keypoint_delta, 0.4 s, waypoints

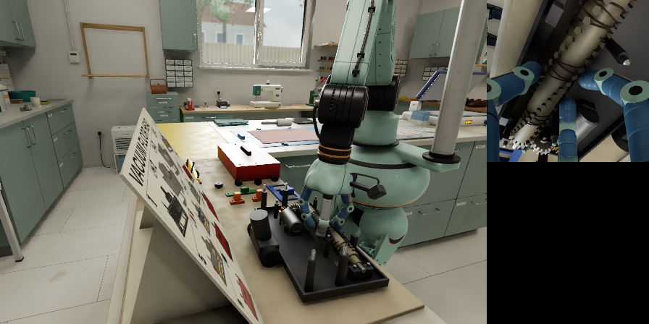R 169 303 466, -4 100 -1, -97 -4 -23, 36, tips 0 -37 150, 18 10 147, -18 10 147. Base. Camera 353, 1 33 94, 100 -2 0

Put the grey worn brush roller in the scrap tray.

R500421500485498496515500504t500517496i494488496m506489496 B500500500
